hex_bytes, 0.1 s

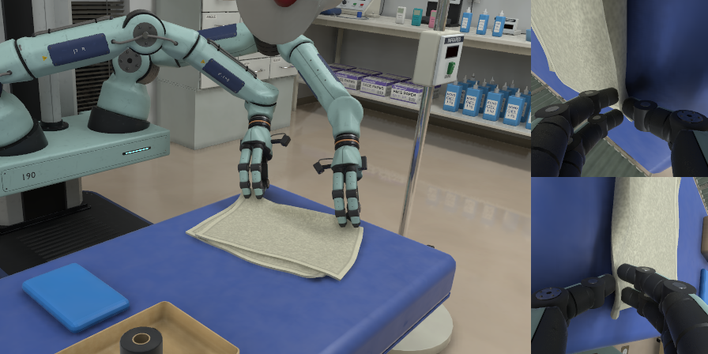R 9 531 1268, -1 70 -72, -36 -67 -65, 2, tips 0 -15 175, 15 6 179, -15 12 177. L 231 532 1141, 3 72 -69, 39 63 67, 0, tips 0 14 175, 15 -9 176, -15 -6 178. Camera 569, 2 36 93, 100 -7 0

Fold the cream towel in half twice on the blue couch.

8028547F67F37F17ECFFF8008008008008008008008008007FF7B47FB8177F1804FFF800800800800800800800800800
